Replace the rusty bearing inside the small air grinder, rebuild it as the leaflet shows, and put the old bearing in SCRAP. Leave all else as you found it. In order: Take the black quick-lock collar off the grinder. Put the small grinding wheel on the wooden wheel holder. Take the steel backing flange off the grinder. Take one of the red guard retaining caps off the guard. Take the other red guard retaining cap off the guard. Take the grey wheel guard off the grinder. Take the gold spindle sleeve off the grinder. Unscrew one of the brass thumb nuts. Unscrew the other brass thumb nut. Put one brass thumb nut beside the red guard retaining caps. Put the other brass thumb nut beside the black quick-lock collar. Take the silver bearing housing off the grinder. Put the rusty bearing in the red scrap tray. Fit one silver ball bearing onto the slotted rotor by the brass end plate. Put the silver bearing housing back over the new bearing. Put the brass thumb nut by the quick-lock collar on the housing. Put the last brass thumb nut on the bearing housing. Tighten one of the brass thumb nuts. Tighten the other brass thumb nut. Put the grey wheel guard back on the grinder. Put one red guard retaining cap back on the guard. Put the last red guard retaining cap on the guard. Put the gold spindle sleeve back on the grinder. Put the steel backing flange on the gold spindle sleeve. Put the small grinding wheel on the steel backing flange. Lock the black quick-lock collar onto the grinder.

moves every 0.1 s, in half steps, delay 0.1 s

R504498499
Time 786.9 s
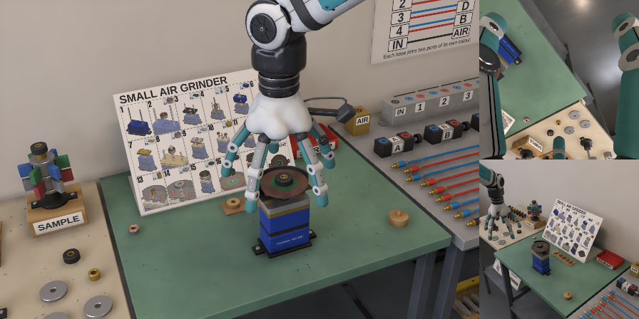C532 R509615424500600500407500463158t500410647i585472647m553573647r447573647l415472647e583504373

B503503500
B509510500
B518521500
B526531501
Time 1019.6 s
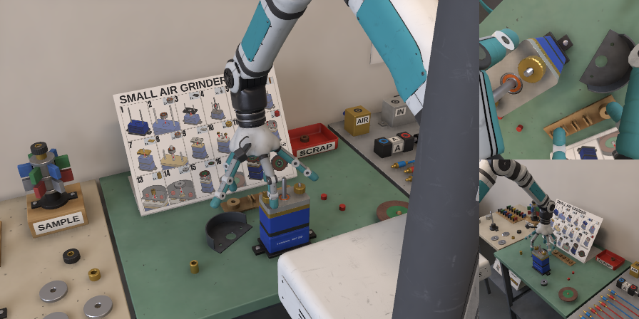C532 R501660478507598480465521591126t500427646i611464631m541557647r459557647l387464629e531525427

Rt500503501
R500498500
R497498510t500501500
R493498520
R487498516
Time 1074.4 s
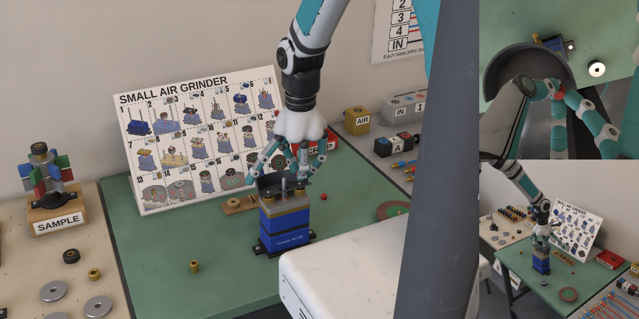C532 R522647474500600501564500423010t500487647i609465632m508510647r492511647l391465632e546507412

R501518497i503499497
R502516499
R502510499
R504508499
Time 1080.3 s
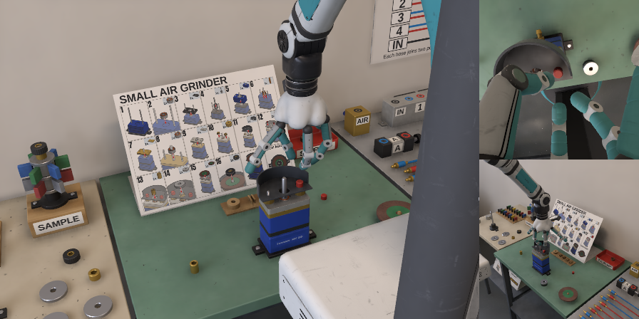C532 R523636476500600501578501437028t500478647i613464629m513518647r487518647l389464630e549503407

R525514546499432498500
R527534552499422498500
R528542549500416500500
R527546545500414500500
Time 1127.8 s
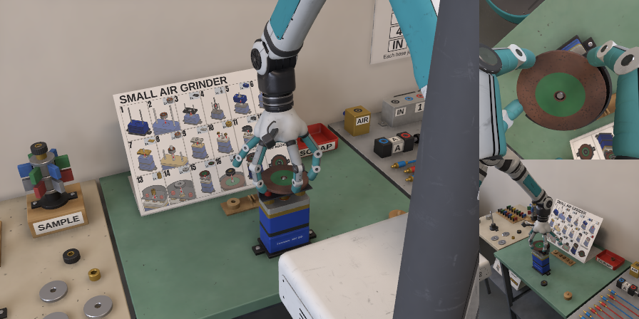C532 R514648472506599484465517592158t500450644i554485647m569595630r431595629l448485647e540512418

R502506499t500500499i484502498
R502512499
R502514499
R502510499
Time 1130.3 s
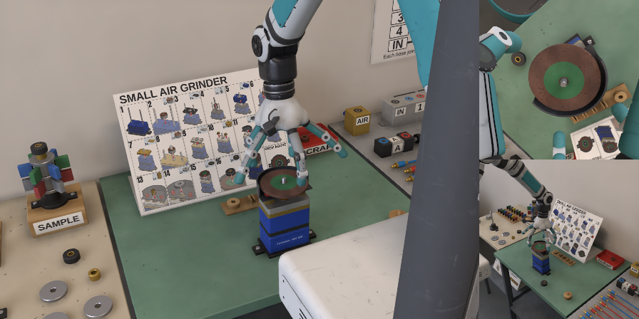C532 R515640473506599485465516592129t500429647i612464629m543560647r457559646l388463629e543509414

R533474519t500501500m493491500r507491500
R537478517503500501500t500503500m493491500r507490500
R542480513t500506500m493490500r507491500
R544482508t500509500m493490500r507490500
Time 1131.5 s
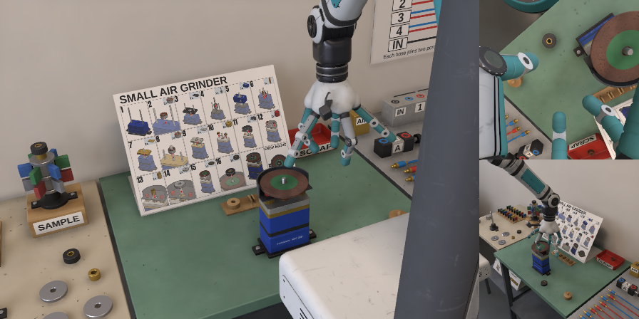C532 R540636474503599490465510593063t500455647i612464629m522530647r478530646l387463629e554503408

R522534478504500500500t500502499m498497499
R518536480504500500500t500512496i499500501m493490496r508489496l502501502
R516538481t500502500i501500500m500500501r501500500l500499500
R513540484503500501500t500502501m501502501l500500499
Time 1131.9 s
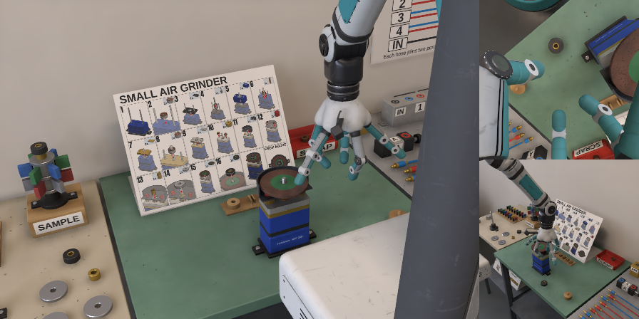C532 R544644469503600492465508593046t500466644i612464629m517524645r483524645l388464630e555504410

R510542487504500500500t500499501i500500501m501502501r499502501l500500499
R510542487504500500500t500501501i499500501m502502500r498502501l499500499
R507542486503500501500
R506542489503500503500l498499498
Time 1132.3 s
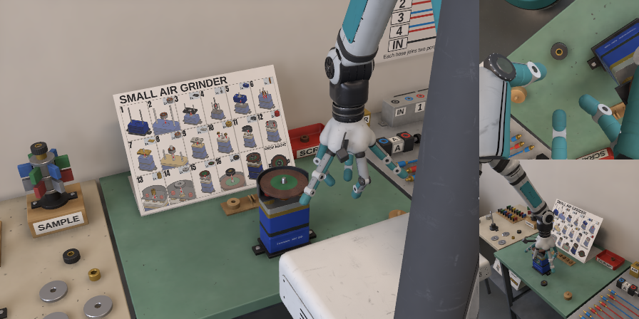C532 R545653467502600495465506593052t500465646i613463629m520527646r480527646l390464632e555506414

R507542491l496499496
R505542491503500501500
R503542492504500500500
R504544494
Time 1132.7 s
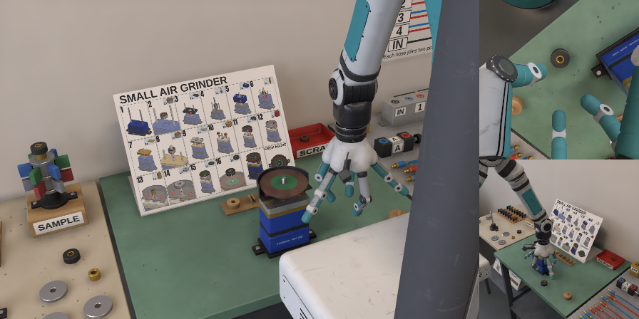C532 R546663466501600497465503593053t500465647i613463629m521528646r480528646l389464631e554511420

R504544494503500501500
R505544496503500501500
R503542497503500501500
R503542497503500501500
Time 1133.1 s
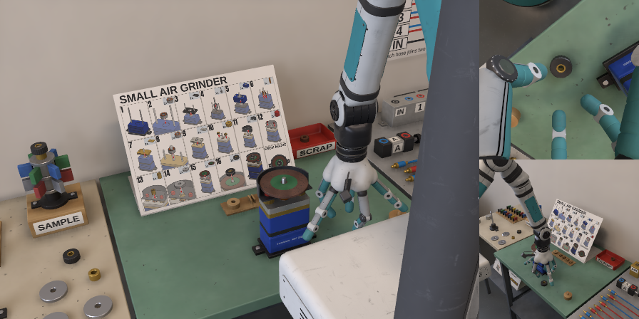C532 R546674465501600498465502594053t500465647i613463629m521528646r480528646l389464631e553516426

R503542497503500501500
R501540497503500501500
R501534497503500501500
R501520497
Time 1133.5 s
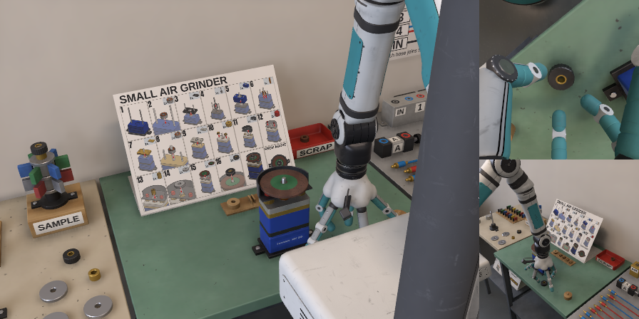C532 R546681465500600500465500594053t500465647i613463629m521528646r480528646l389464631e552522432

hold
hold
hold
hold
R500512500
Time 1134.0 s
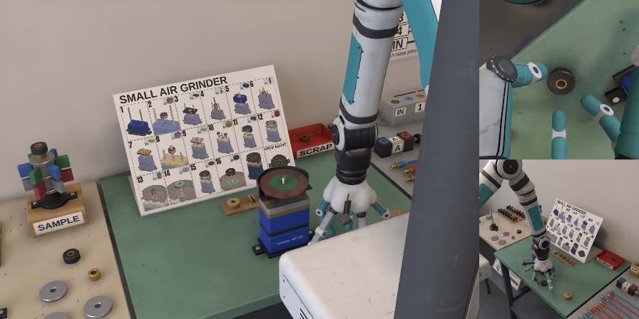C532 R546682465500600500465500594053t500465647i613463629m521528646r480528646l389464631e552523433

R498526501
R498528501
R499520498
R501510497
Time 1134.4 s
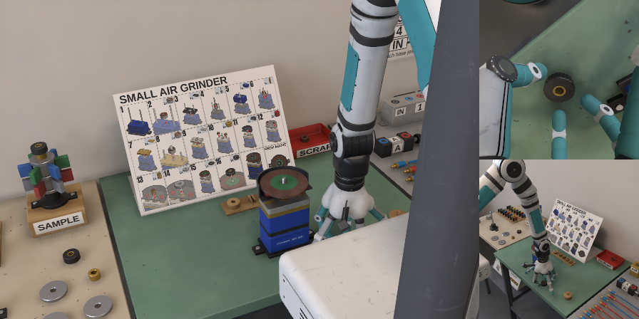C532 R546687465500600500465500594053t500465647i613463629m521528646r480528646l389464631e551527436

hold
hold
Rt500502500m499499500r501499500l498499498
Rt500506500m497496500r503496500
Rt500509500m495494500r505494500
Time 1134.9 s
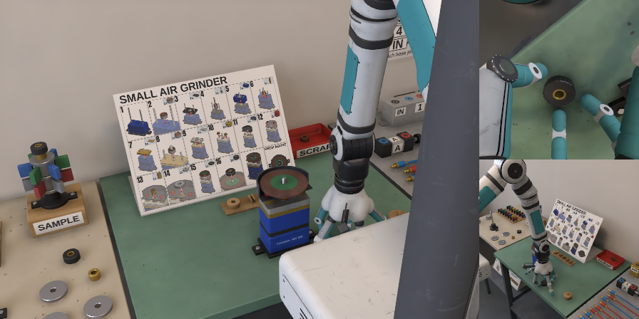C532 R546688465500600500465500594050t500467647i613463629m520527646r480527646l389464631e551528436

Rt500511500m494492500r506492500
Rm493491500r507491500
Rt500506500m497496500r503496500
Rt500506497m497496498r503496498
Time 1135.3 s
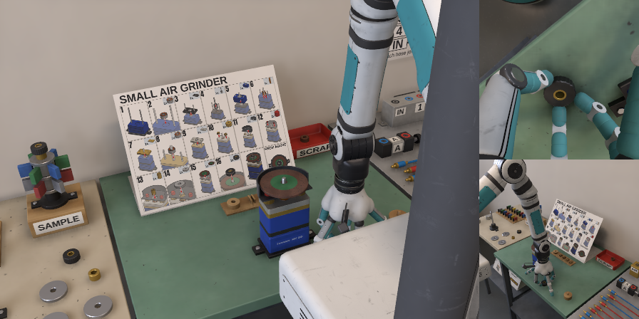C532 R546688465500600500465500594034t500475648i613463629m515521648r485520648l389464631e551527436

Rt500519489i497501502m491488491r509488491l501500501
R502498499t500528481i494502505m485480485r514480485l504501504
R502482499t500529480i494502505m484478484r516478484l507502506
R502460499t500529480i494502505m484477483r516478484l507503506
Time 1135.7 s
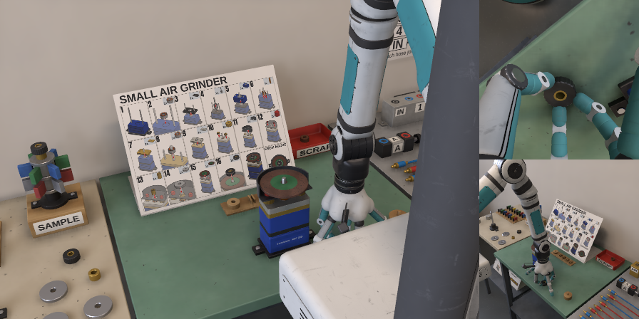C532 R546687465500600500465500594032t500478646i608465633m514521646r486520646l392465634e551526435

R500434500i494502505m484476483r516477484l506502505
R500414500i494502505l505502504
R499398503i494502504l504501503
R498392505i494502504
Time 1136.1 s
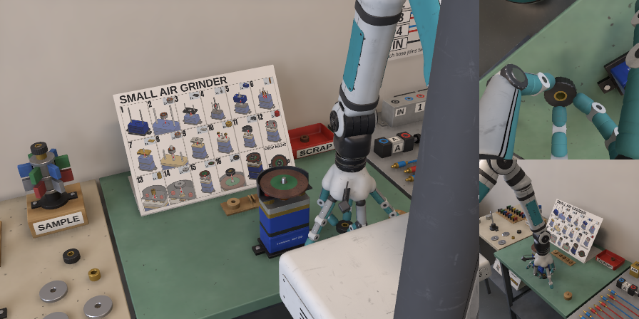C532 R546670466500600500465500594031t500479645i601467639m514521646r486520646l398467639e553514424

R494392513
R489394520t500528481i495502503r516477483
R481398527
R470404533
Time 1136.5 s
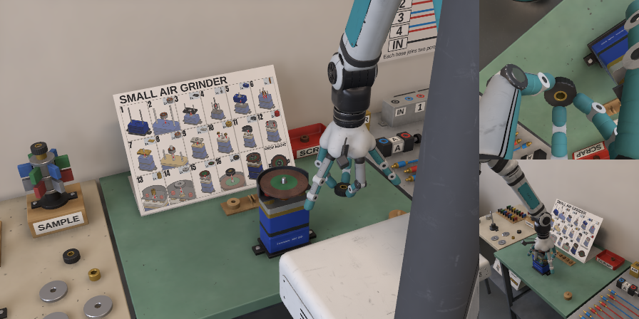C532 R543647470500600500465500594031t500479645i595469642m514521646r486520646l400467640e555503409

R453424538i496501502
R438448538
R418482522
R408506500i498501501r517478483
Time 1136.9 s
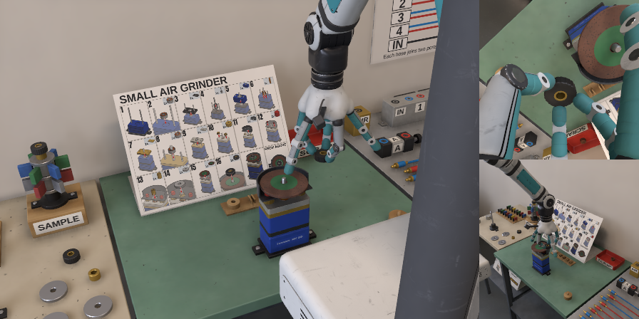C532 R530636477500600500465500594031t500479645i592470644m514521646r486520646l400467640e551503406

R414518479
R431522467
R458524471i498500501
R483524483
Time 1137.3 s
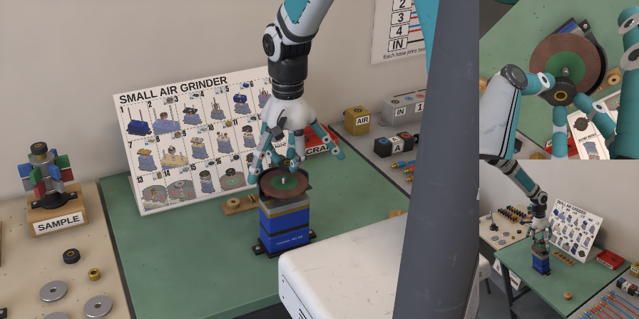C532 R514641472501600500465500594031t500479645i591471645m515521646r486520646l400467640e544505408

R498514494
hold
R504498499
hold
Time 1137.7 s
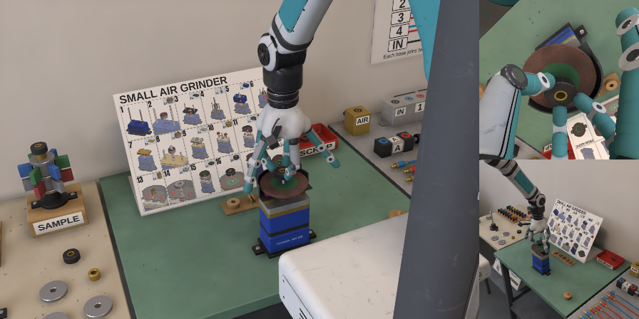C532 R514643471500600500465500594031t500479645i589471645m515521646r486520646l400467640e544505409

hold
R506500498
R505500496500498500500
R505504496
R503506497
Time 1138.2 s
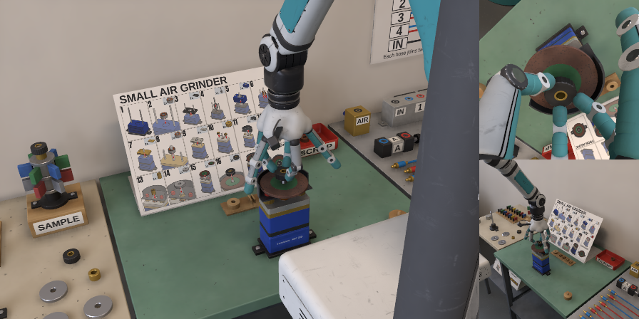C532 R514643471500600500464500593031t500479645i589471645m515521646r486520646l400467640e544505409

R504508499t500527482m483476482
R502506499
R504504499
Rt500523484m484479484r513479485
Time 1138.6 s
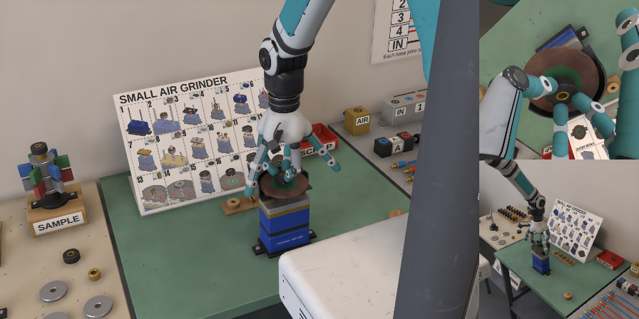C532 R514645471500600500464500593025t500484643i589471645m514519646r489519645l400467640e543506410

hold
hold
R502504499t500522485m484477483r513477484
R502508499
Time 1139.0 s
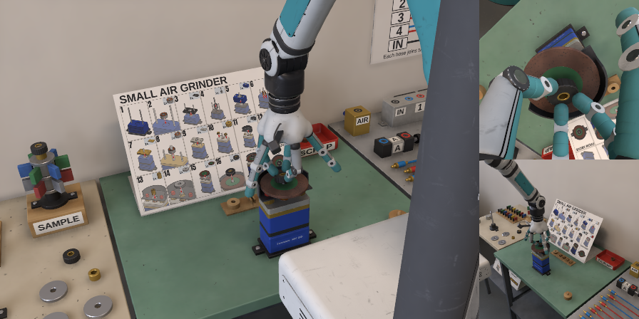C532 R514645471500600500464500593026t500484642i589471645m514520646r489520646l400467640e543506410

R502512499
R503514497
R503518497
R503522497
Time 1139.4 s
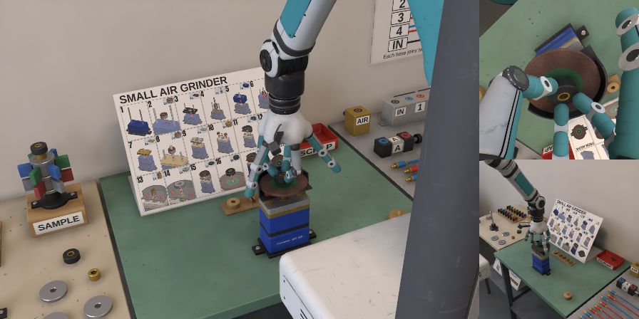C532 R514645471500600501464499593025t500485642i589471645m514520646r489519645l400467640e543506410

hold
hold
hold
R503516497
R503510497
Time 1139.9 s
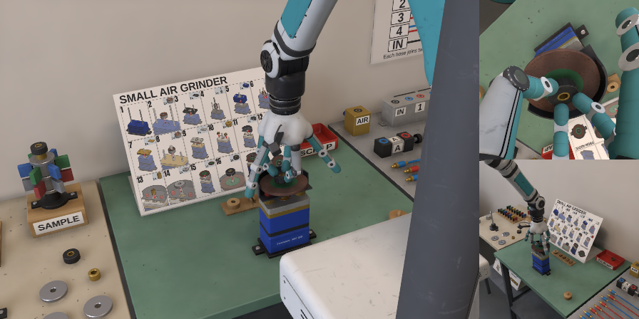C532 R514645471500600501464498593026t500485642i589471645m514520646r489520646l400467640e543506410

R501506497
R501502497
hold
hold
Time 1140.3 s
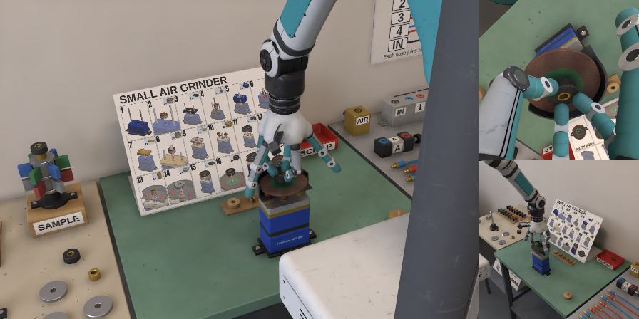C532 R514645471500600501464499593026t500485642i589471645m514521647r489521646l400467640e543506410

R503500497t500518488i502500499m486479485r511479486l499500499
Rt500504496i511497494m494490492r503490493l496499497
R502500499t500486503i517495489m503503498r493503499l493498494
Rt500480505m507508500r490508501l491497493
Rt500480504i512496491m509510501r489511502
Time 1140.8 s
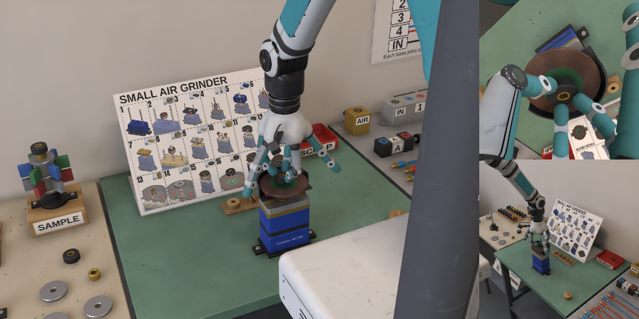C532 R514645471500600500464500593031t500478643i601467639m514521645r487520644l398467639e543506410

Rt500489502i510497492m506507502r493509502
Rt500497500r497504500l496499497
Rt500501500l496499496
Rt500502500m499499500r501498500l495498495
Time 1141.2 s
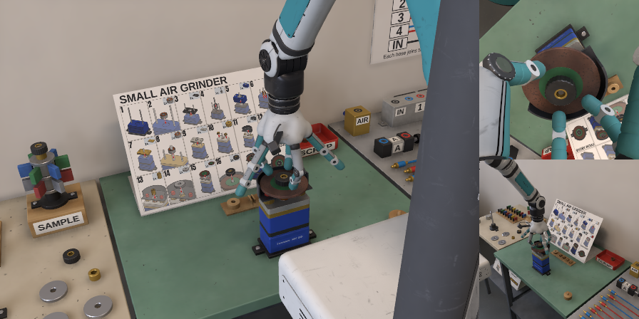C532 R514645471500600500464500593057t500463647i612464630m522530647r478530646l392465633e543506410

R502504499t500505500m497496500r503497500
R500508500r503497500
R500506500501502502500t500504499i499500500m497497499r502497499l497499497
Rt500512495i497501503m493491496r506491496l499500500
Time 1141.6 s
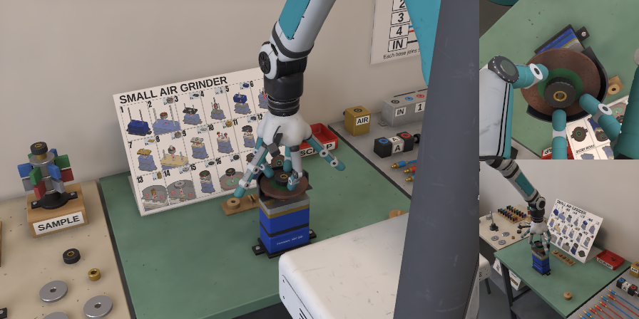C532 R514647471500600500464500593049t500468646i612464630m519526647r481527646l390464632e543507411

Rt500501500i500500499m499499500r500499500l497499497
Rt500498501m501501501
Rt500496503m502502502r498503502
Rt500502501m499498501r501498501
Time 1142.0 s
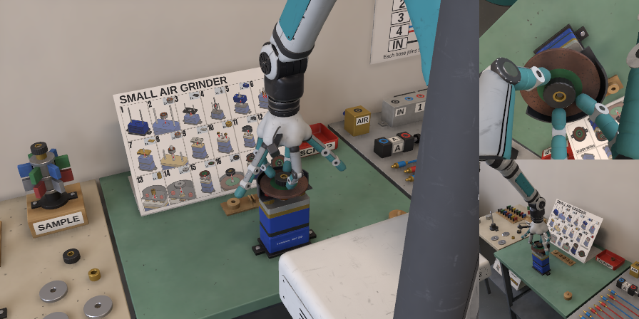C532 R514647471500600500465500594045t500469646i609465633m518524646r482525646l388463630e543507411

Rt500507500m496494500r504495500
Rt500510500m494492500r506492500
Rt500505500m497495500r504495500
Rt500501500m499499499r501500500
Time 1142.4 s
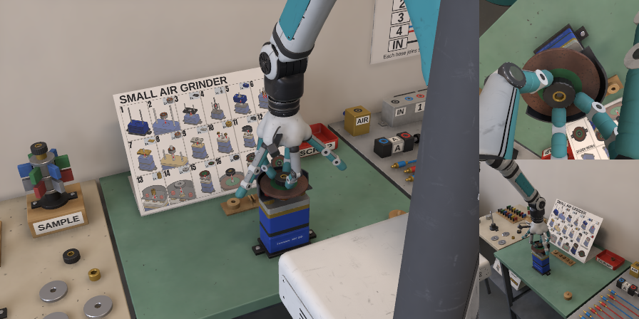C532 R514646471500600500465500594034t500475648i608465633m515520648r485521647l387463629e543507411

Rt500512493i503499497m493490494r506492495l502501502
Rt500523485i500499500m487482487r512484488l506502505
Rt500530479i497501502m482476482r516477483
Ri495501504l506502505
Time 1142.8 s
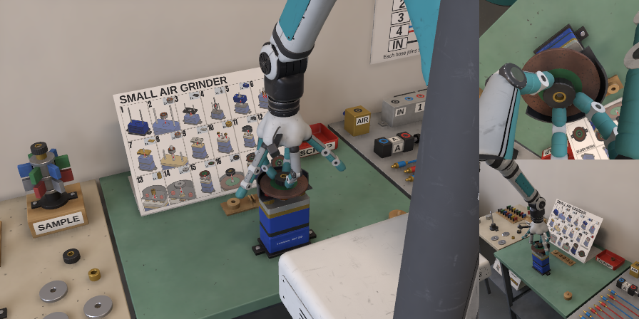C532 R514647471500600500465500594032t500478645i607465634m514520646r486520646l392465633e543507411

R502500499t500528481i494502504l506502505
R502502499i494502505m483475482r516478484l506502505
R502506499i495502504m484475482l506502504
R504508499i494502504l506502504
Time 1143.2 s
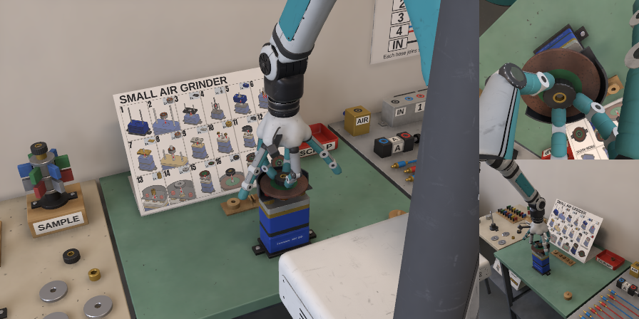C532 R513647471500600500465500594031t500478645i601467639m514520646r485520646l398467638e543507411

R504510499i498501501l506502504
Rr516479485l507502504
Ri499500501m484476483l507502504
Ri496501502
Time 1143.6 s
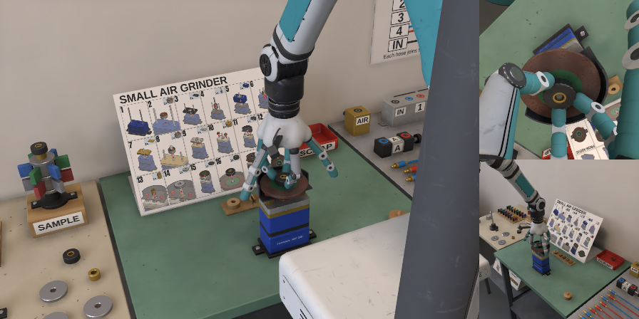C532 R514647471499600501465499594031t500478645i598468641m514520646r485519645l406469643e543507411

Ri497501502l504502502
Ri500500499l503501501
Ri499500500
hold
R504504499i496502502l501500500
R504500499i496502502
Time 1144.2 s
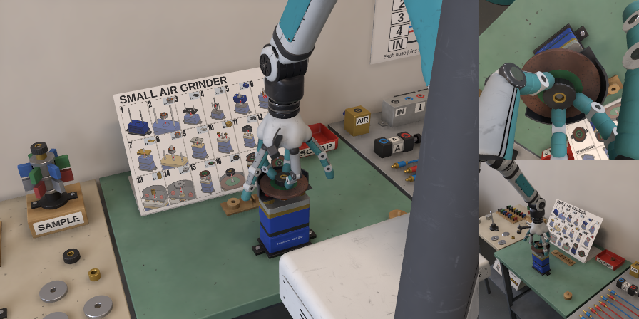C532 R514647471499600501465499594031t500477645i594469643m514520646r485519645l411471645e543507411

R504496499
R504492499i497501502r517480485
hold
hold
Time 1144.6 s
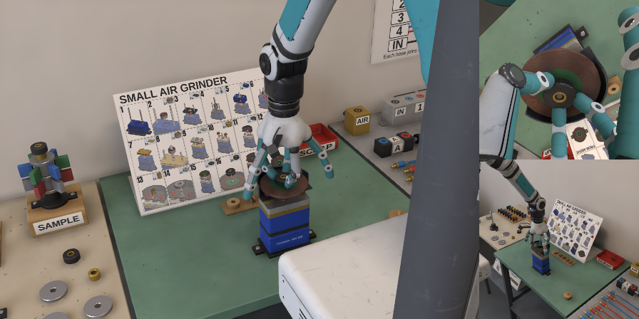C532 R514647471500600500465500594031t500478645i590471645m514520646r486520645l411471645e543507411

hold
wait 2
R502490499
Ri501499499r516479485
hold
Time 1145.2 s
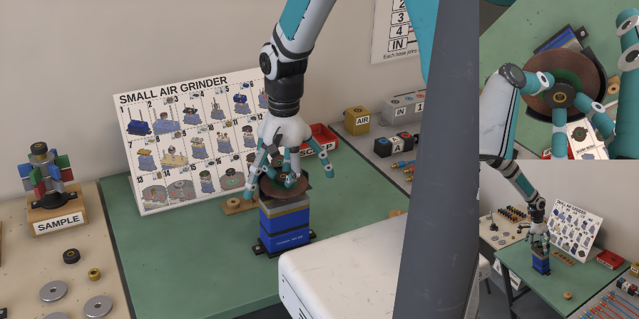C532 R514646471500600500465499594031t500478645i590471645m514520646r486520645l411471645e543506410

hold
R504500499t500528482i499500500m484475482
hold
R504496499
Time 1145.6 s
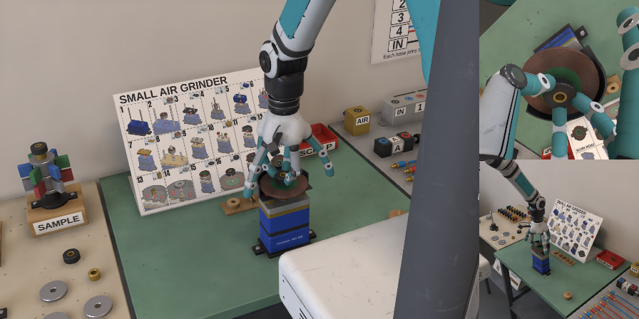C532 R514646471500600500465500594028t500479644i589471645m514518646r487519645l411471645e543507410

R502492499
hold
R503498497
R503504497
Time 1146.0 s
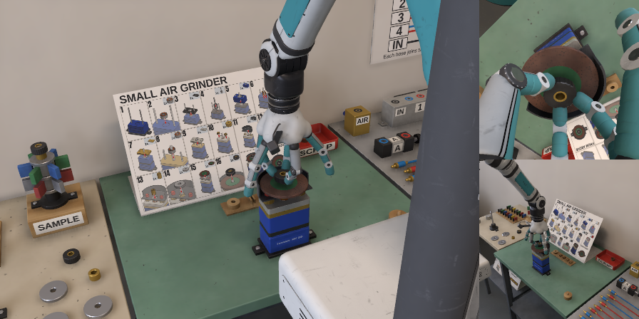C532 R514645471500600500465500594026t500480644i589471645m514518645r488518644l411471645e543506410

R504508499
R502510499
R502508499m483477483r513481487
R502508499
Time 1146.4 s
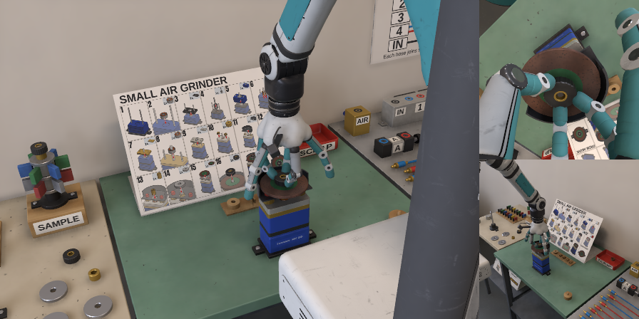C532 R514647471500600500465500594028t500479645i589471645m515518646r488518645l411471645e543507411

R503510497
R503512497
R503516497
R503516497497500499500
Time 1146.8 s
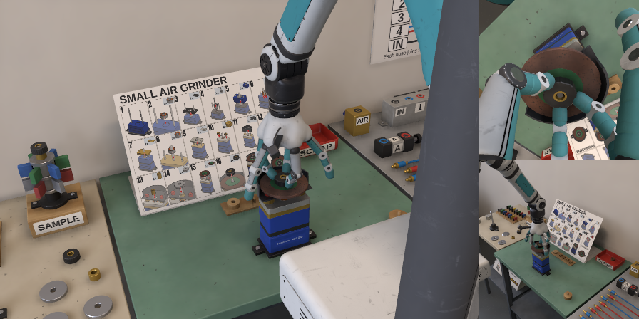C532 R514647471499600501465499593030t500478645i589471645m515519646r487519645l411471645e543507411

Rt500528481m482477483r514479485
hold
hold
R500510496
R500506496
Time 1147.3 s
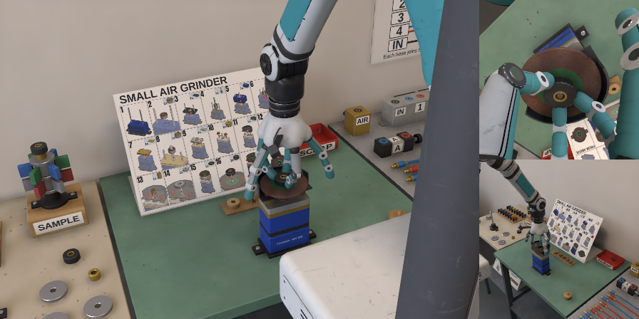C532 R514647471499600500464500593030t500477645i589471645m515519646r487519645l411471645e543507411

R503504497
R503500497
hold
hold
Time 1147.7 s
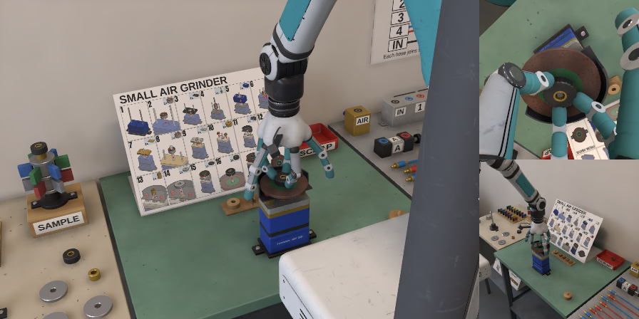C532 R514647471500600500464500593030t500477645i589471645m514519646r487519645l411471645e543507411

R503498497
R503496497
hold
hold
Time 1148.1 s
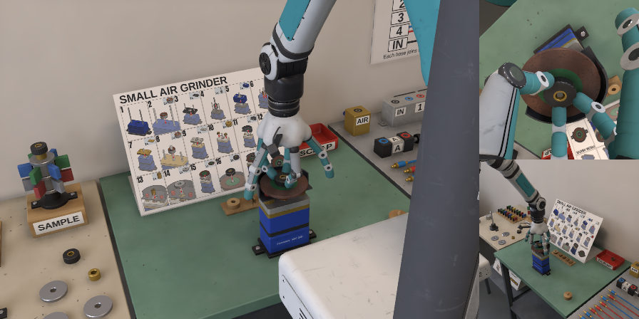C532 R514647471500600500465500593031t500477645i589471645m514520646r486519645l411471645e543507411

R503498497t500516492m491487493r508489494
R504500499t500499500m500499500r501500500
R504502499m501500500r500501500
hold
Rt500500499m500500499r500500499
R501500497t500499500i502500499m500501500r499500500l498500499
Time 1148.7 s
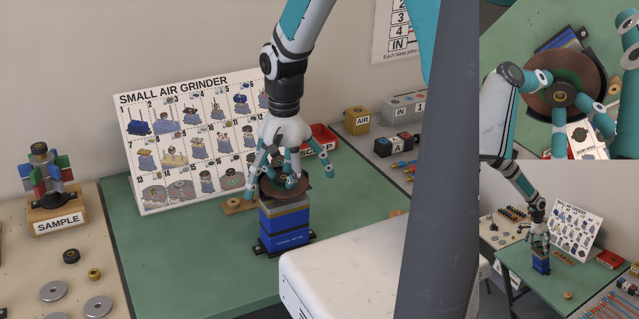C532 R514647471500600500465500594035t500475646i589471645m516521647r485521646l411471645e543507411

R501498497t500495500i504499498m503504500r497504500l496499498
R502494499t500489501i513496493m506508500r494509501l486496493
R504486499t500487501i513496492m508510500r491513501l486495492
R504476499t500487501i513496492m508510500r492512501l484495489
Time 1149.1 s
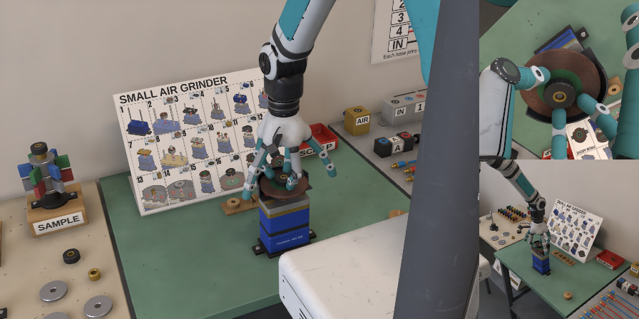C532 R514646471500600500465500593053t500465646i599468640m520528646r480528646l400468640e543507410

R502464499t500489500i512496491m507509500r493510500l489496491
R502450499t500489500i510497492m507509500r494508500l491497493
R506434489t500489500i507498494m507509500r493509500
R513424473t500488500m507510500r493509500l497499498
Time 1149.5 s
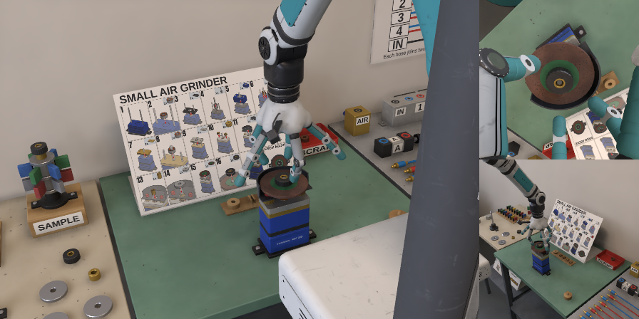C532 R514634470500600500465500593084t500450647i611464630m529540647r471540647l388463630e546502404

R521436451t500488500m507510500r493510500
R528454431t500489500m507510500r493509500
R532470425l499500499
R530476430
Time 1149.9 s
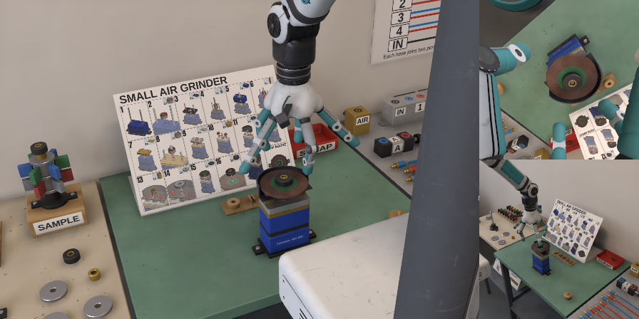C532 R519625457500600500464500593107t500438647i612464630m536550647r464549647l389464631e553495388

R521482446
R516488464l498499498
R510494483
hold
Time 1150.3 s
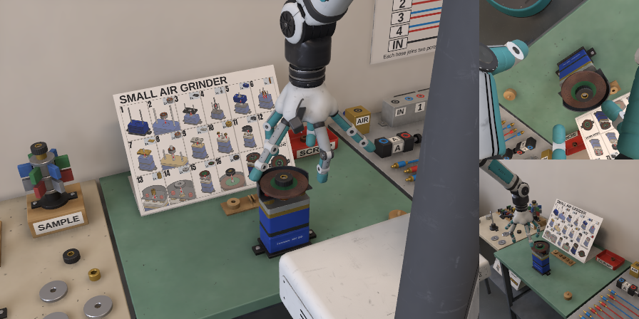C532 R522623449500600500465500593110t500437647i612464630m537551647r463550647l388464630e557493380

Rl499500499
hold
hold
hold
R502500499l498499498
